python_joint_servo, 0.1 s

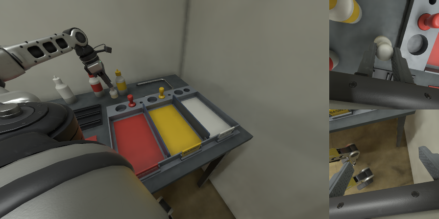R joints 84 67 -57 123 110 -82 -10, 379 -172 1054, 20 51 -84, 93 -36 0, 110. L joints 80 108 -75 88 104 -83 -42, 294 606 953, 26 -11 -96, -37 -93 0, 26. Torso joints 354. Base. Head 42 42. Camera 102 56 1234, 55 50 -67, 67 -74 0
right.servo_j([1.472, 1.164, -0.996, 2.138, 1.912, -1.425, -0.169])
right.gripper.move(0.110)
left.servo_j([1.388, 1.887, -1.309, 1.528, 1.815, -1.454, -0.735])
left.gripper.move(0.026)
torso.move(0.354)
base.move(0.000, 0.000, 0.000)
head.move(0.733, 0.733)

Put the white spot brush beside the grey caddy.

left.servo_j([1.384, 1.799, -1.227, 1.524, 1.778, -1.512, -0.640])
left.gripper.move(0.016)
